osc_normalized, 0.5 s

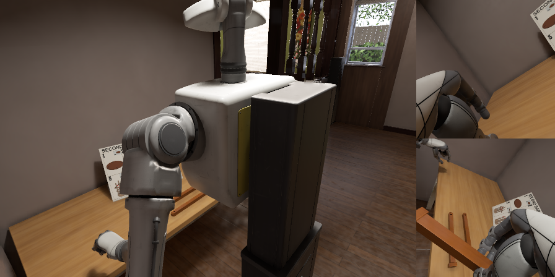R 420 -401 911, 0 0 -100, 57 82 0, 14, tips 16 35 134, 26 65 135, 6 65 135, -11 65 132. L 423 285 703, 56 15 -82, -79 -21 -58, 13, tips 15 -30 134, 17 -72 135, 7 -47 80, -11 -43 71. Base. Camera -326 483 1411, 65 -66 -39, -73 -69 -4

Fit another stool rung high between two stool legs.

[-0.005, -0.600, 0.312, -0.001, 0.004, -0.109, 1.00, 0.000, 0.000, -0.006, 0.000, 0.000, 0.000, 0.000, 0.000, 0.000, 0.000, 0.000, 0.000, 0.000, -0.002, 0.001, 0.000, 0.000, 0.000, 0.74, 0.000, 0.000, 0.000, 0.000, 0.000, 0.000, 0.000, 0.000, 0.000, 0.000, 0.000, 0.000, 0.000, 0.000, 0.000]
